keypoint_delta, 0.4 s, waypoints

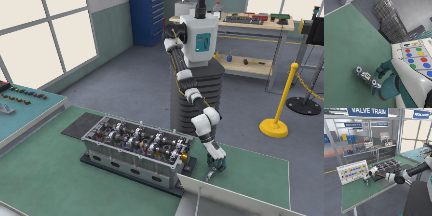R 227 827 702, -11 97 -19, 78 -3 -63, 29, tips 15 25 125, 24 69 126, 6 69 125, -9 40 66, -21 39 60. Base. Camera 853, -1 57 82, 100 3 0

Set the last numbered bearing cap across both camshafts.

R500509500504499497497499503t500504500i500496500m500497500r500500500l500500500 B500500500
